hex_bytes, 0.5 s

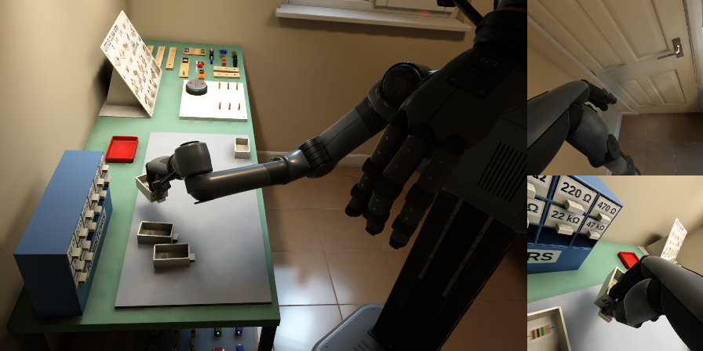R -200 710 822, -10 99 11, -67 -14 73, 0, tips 16 41 123, 24 55 125, 6 54 124, -13 42 57. L 160 231 303, 0 100 0, 75 0 66, 96, tips 17 13 122, 29 -106 123, 6 -107 125, -18 -107 121. Camera 812, 6 61 79, 99 -11 0

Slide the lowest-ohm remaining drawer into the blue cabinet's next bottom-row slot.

9ED6017917B98A83ACFFF8008008008008008008008008007FE80C7F6800800800800800800000800800800800800800800800800800800800
